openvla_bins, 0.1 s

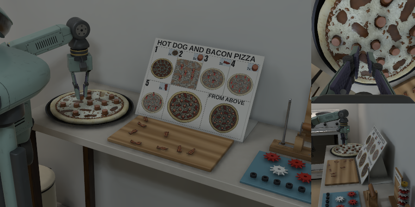R -278 -41 1626, -2 91 40, 95 -11 30, 16. Camera 711, 3 -91 -41

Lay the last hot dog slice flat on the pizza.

115 127 139 128 128 128 29
